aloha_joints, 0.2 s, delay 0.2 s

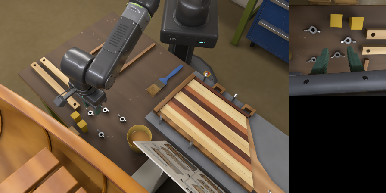R joints 23 56 53 0 71 8, 638 -312 83, 0 0 -100, -51 -86 0, 36. Torso joints 447. Base. Camera 1040 -97 846, -52 -6 -85, -14 99 2
[0.394, 0.973, 0.927, -0.003, 1.244, 0.145, 0.33, 0.447, 0.000, 0.000, 0.000]

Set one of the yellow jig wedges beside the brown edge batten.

[0.461, 1.087, 0.716, -0.006, 1.336, 0.172, 0.33, 0.447, 0.000, 0.000, 0.000]
